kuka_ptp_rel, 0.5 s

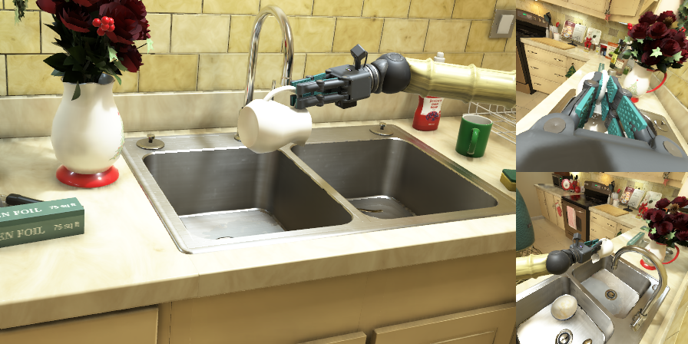R joints 121 82 61 102 -11 -35 -75, 773 -438 1149, 61 78 -13, 79 -62 -4, 11. Torso joints 584. Camera 400 843 1549, 30 -87 -40, -92 -37 10

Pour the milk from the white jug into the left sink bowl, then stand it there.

PTP_REL {A1 11.14, A2 -5.54, A3 -7.41, A4 -1.59, A5 -26.89, A6 -8.75, A7 28.02}
GRIP(0.0)
